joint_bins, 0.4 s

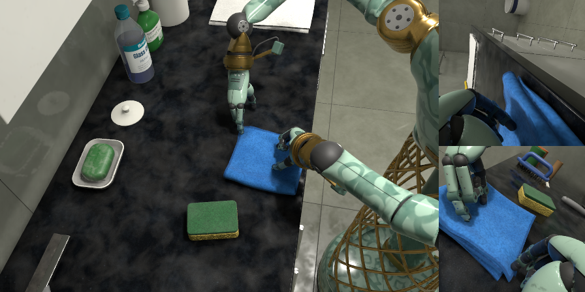R joints 48 98 112 101 -51 -49 -48, 318 -335 15, -13 16 -98, 82 58 -1, 44, tips 13 1 105, 13 78 105, 5 37 62. L joints 84 -9 79 75 -75 -32 -73, 325 -210 18, 40 -40 -83, 71 70 0, 27, tips 13 -12 104, 13 -67 105, 6 -37 63. Torso joints 705. Camera 641 166 724, -26 -53 -81, -85 53 -7

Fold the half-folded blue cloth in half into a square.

128 129 128 130 128 130 129 135 128 128 128 128 128 128 128 128 128 157 110 114 131 93 144 202 200 126 141 127 127 116 126 128 128 128 128
